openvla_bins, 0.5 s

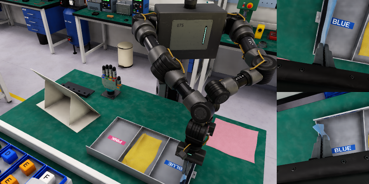R 200 337 896, -13 92 38, -88 -28 38, 2. L 285 246 1024, -14 91 39, -88 -29 37, 2. Base. Camera 924, 1 -81 -59

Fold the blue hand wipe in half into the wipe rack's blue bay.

115 136 143 128 128 128 4 114 136 143 128 128 128 6 128 128 128
